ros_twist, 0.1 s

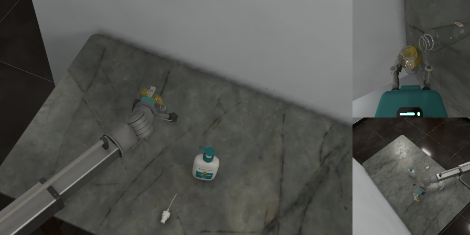R 1019 -299 85, 87 17 -46, -45 -7 -89, 35. Camera 210 -633 1379, 50 15 -85, 38 -92 7

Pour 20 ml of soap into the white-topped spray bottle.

twist: {linear: {x: 0.000, y: 0.000, z: 0.000}, angular: {x: 0.00, y: 0.00, z: 0.00}}
gripper: {position: 0.025}
